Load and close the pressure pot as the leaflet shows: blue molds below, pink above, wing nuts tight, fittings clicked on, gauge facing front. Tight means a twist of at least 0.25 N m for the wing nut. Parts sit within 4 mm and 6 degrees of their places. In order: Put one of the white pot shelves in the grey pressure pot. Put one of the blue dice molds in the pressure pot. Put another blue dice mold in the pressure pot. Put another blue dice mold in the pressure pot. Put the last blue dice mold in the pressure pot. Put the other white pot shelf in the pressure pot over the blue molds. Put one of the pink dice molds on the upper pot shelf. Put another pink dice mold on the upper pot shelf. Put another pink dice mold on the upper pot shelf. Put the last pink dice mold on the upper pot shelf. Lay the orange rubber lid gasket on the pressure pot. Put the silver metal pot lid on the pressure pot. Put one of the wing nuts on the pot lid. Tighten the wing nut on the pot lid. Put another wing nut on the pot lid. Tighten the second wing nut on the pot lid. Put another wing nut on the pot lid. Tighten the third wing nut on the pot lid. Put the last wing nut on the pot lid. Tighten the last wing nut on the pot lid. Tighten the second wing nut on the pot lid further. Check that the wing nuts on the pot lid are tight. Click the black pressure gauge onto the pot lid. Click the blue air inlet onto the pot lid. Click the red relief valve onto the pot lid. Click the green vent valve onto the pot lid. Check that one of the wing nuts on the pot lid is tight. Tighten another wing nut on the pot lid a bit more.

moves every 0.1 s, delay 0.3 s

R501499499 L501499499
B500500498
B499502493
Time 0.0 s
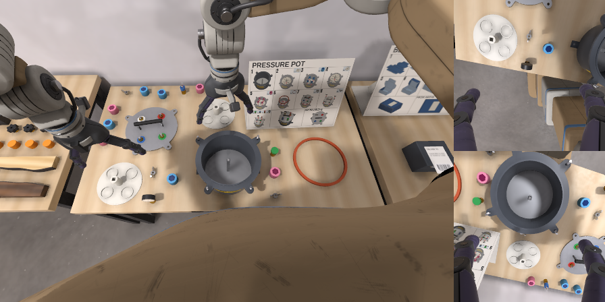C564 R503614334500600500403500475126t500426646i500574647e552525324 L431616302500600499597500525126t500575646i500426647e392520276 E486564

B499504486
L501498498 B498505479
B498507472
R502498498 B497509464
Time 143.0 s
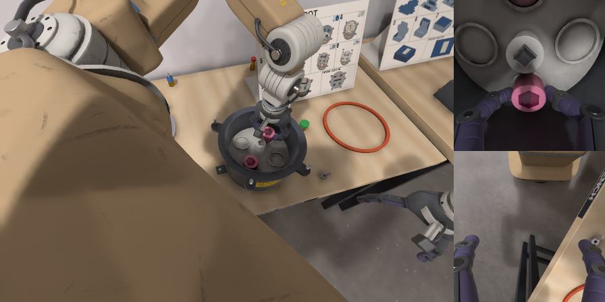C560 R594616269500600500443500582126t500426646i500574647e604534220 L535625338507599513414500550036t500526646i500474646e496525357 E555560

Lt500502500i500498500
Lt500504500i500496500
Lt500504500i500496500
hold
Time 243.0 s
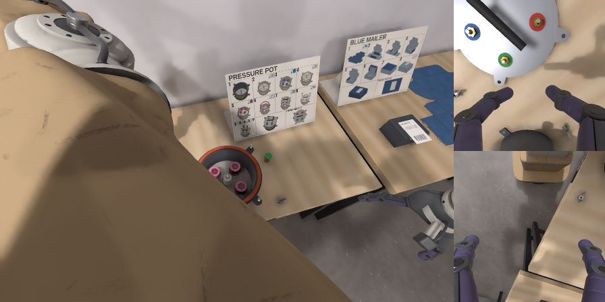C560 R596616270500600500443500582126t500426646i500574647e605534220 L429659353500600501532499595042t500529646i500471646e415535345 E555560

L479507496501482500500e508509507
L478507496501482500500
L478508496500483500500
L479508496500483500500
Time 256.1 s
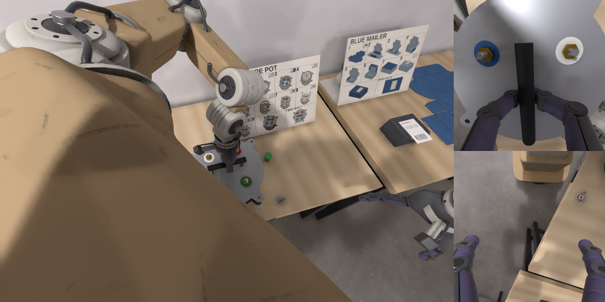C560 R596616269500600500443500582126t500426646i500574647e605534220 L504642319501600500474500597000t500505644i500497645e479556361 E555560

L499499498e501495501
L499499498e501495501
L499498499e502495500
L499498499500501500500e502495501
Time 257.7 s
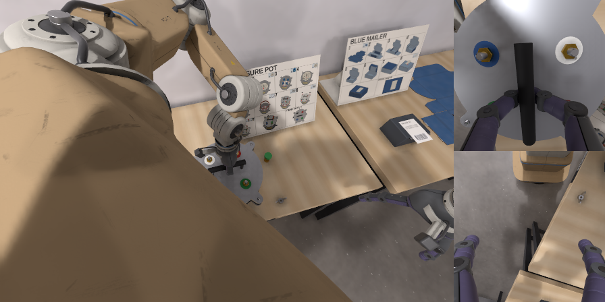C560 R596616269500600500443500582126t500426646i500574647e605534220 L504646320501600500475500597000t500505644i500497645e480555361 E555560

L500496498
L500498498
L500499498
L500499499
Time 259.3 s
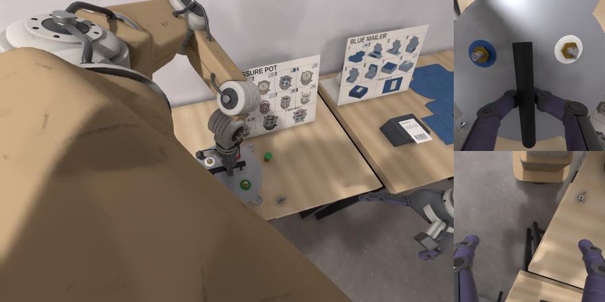C560 R596616270500600500443500582126t500426646i500574647e605534220 L504650320501600500475500597000t500504643i500497645e479557361 E555560

Lt500485490i500526481
Lt500505499i500500496
Lt500520502i500480501
Lt500520503i500478502
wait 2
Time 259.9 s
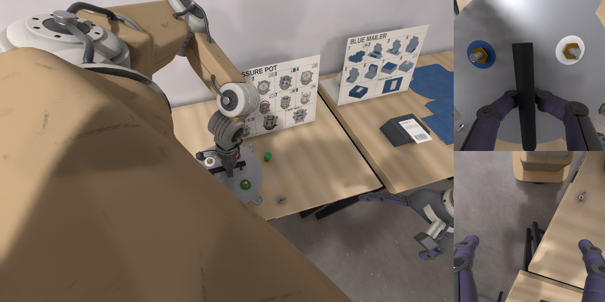C560 R596616270500600500443500582126t500426646i500574647e605534220 L504651320501600500475500597000t500508643i500496643e479558361 E555560

Li500496501
hold
hold
L500492498
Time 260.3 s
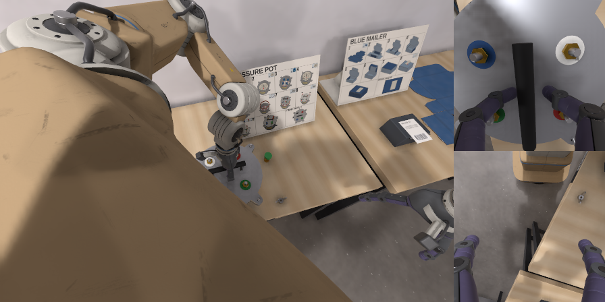C560 R596616270500600500443500582126t500426646i500574647e605534220 L504651320501600500475500597034t500526646i500475646e479558361 E555560

L500485498e504489502
L500479498e505484503
L499476498e505483503
L498474501500501500500e503478505
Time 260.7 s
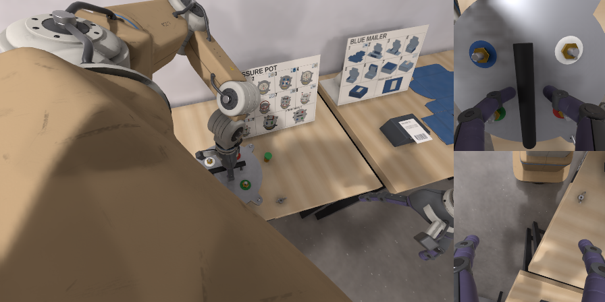C560 R596616270500600500443500582126t500426646i500574647e605534220 L504649320501600500475500597035t500526646i500474647e480556361 E555560

L496475508500504501500e496475506
L492484520500509501500e476479508
L488493533500513500500
L485499540500515500500
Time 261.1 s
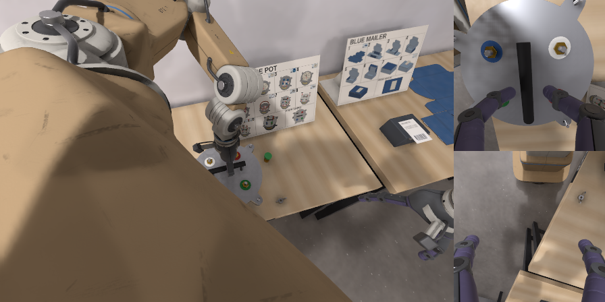C560 R596616270500600500443500582126t500426646i500574647e605534220 L503638322501600500477500597035t500526646i500474647e480547363 E555560

L485500542500516500500
L486499543501517500500
L488499542501517500500
L488500541501518500500
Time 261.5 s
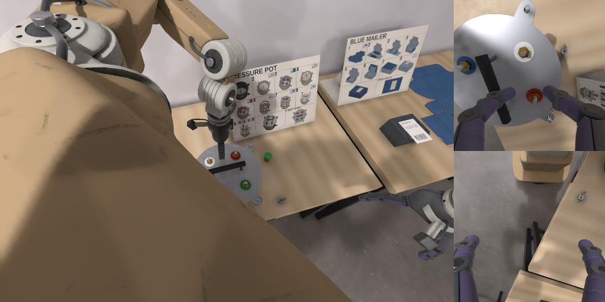C560 R596616270500600500443500582126t500426646i500574647e605534220 L498638338501600499498501600035t500526646i500474647e459542365 E555560

L488503538501517500500
L490510530501517500500
L493518519501517500500
L496526509501516500500
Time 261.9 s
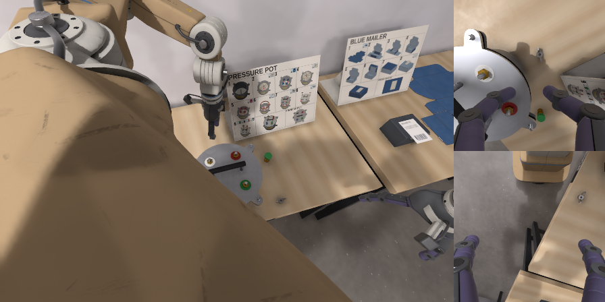C560 R596616269500600500443500582126t500426646i500574647e605534220 L493638356501600499523501597035t500526646i500474647e447541363 E555560

L498531502501515500500
L499535498501515500500
L499537496501514500500
L500534496501511499500
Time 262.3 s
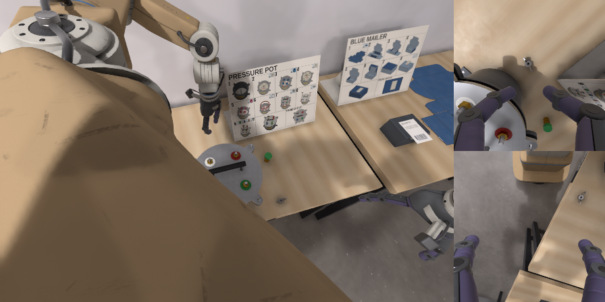C560 R596616269500600500443500582126t500426646i500574647e605534220 L491650362500600499546501589035t500526646i500474647e450544363 E555560

L500532497501508499500
L500530497501505499500e517516498
L500526497500503499500
L499525496
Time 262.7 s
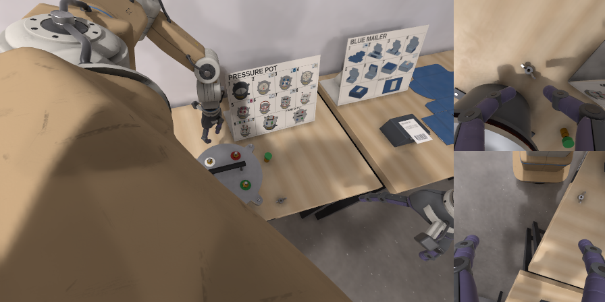C560 R596616269500600500443500582126t500426646i500574647e605534220 L491666361500600499561501579035t500526646i500474647e456553363 E555560

L499522496
L500516497
L500511497
L499505498
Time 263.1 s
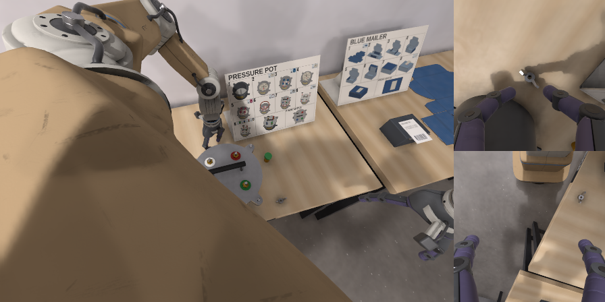C560 R596616269500600500443500582126t500426646i500574647e605534220 L490677361500600499563501578035t500526646i500474647e461558362 E555560

hold
L500498498
hold
L500499499
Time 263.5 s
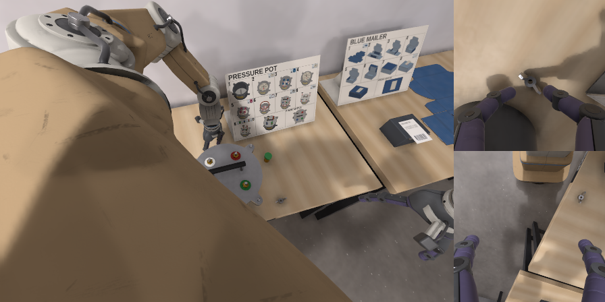C560 R596616269500600500443500582126t500426646i500574647e605534220 L490681360501600499563500578035t500526646i500474647e463562360 E555560

L500504499
L501509498501500500500
L501512499
L501514499
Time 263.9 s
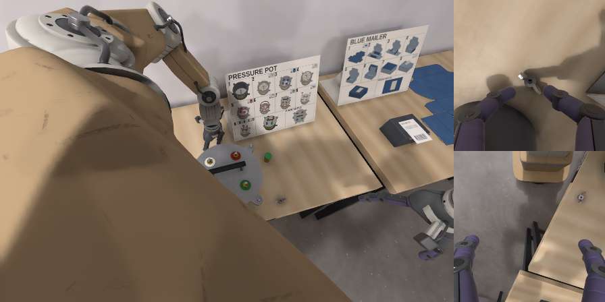C560 R596616269500600500443500582126t500426646i500574647e605534220 L491682360501600499563500578035t500526646i500474647e463562360 E555560

L500513499
L500510498
L500506499
L500504498
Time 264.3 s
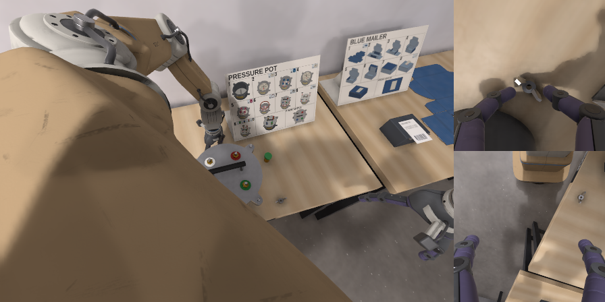C560 R596616269500600500443500582126t500426646i500574647e605534220 L491689360501600500563500578035t500526646i500474647e467568358 E555560

hold
hold
hold
L498498500
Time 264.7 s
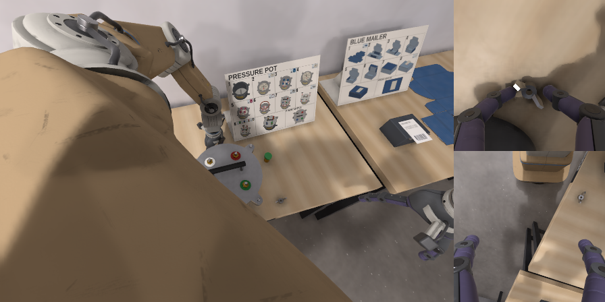C560 R596616269500600500443500582126t500426646i500574647e605534220 L491691360501600500563500578035t500526646i500475647e468570357 E555560

L497498500
hold
hold
hold
Lt500495500i500505500
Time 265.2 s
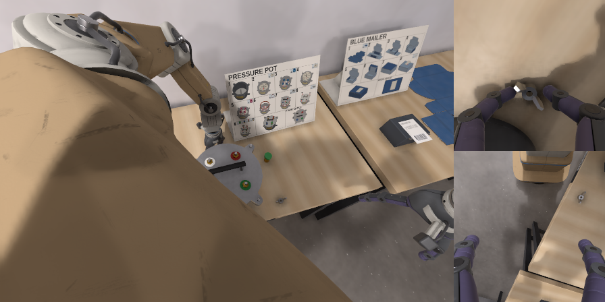C560 R596616269500600500443500582126t500426646i500574647e605534220 L491691360501600500563500578035t500526646i500474647e468570357 E555560

hold
Lt500495500i500505500
Lt500495500i500505500
Lt500495500i500505500
Lt500495500i500505500
Lt500495500i500505500
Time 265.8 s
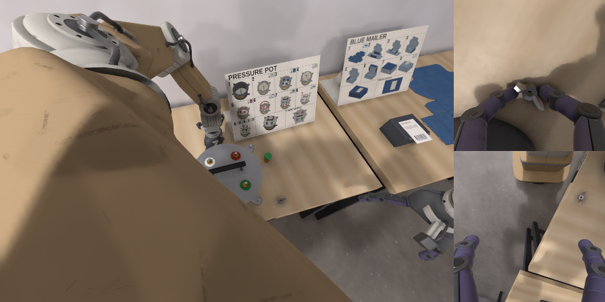C560 R596616269500600500443500582126t500426646i500574647e605534220 L491691360501600500563500578025t500521646i500479647e468570357 E555560

Lt500499499i500502499
Lt500495498i500509497
Lt500490495i500516493
Lt500487494i500520491
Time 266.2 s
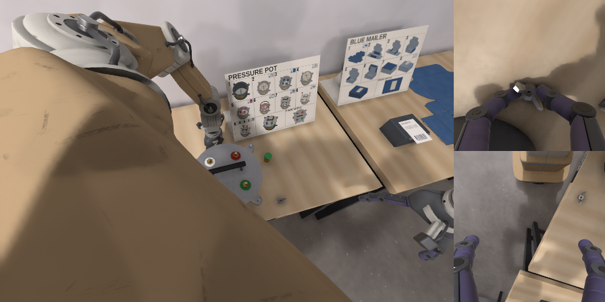C560 R596616269500600500443500582126t500426646i500574647e605534220 L491691360501600500563500578017t500516647i500483647e467570357 E555560

Lt500487495i500518492
Lt500492497i500513495
Lt500495499i500508498
hold
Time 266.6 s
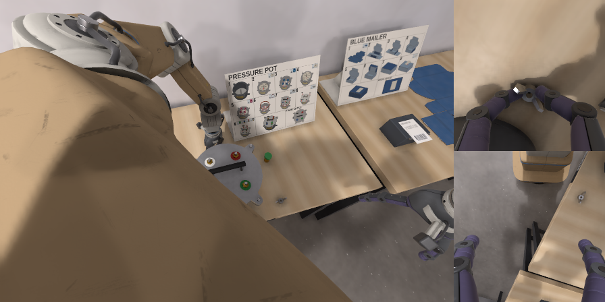C560 R596616269500600500443500582126t500426646i500574647e605534220 L491691360501600500563500578013t500515645i500485646e468570357 E555560

hold
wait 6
L500493499
L500486499
L500482500
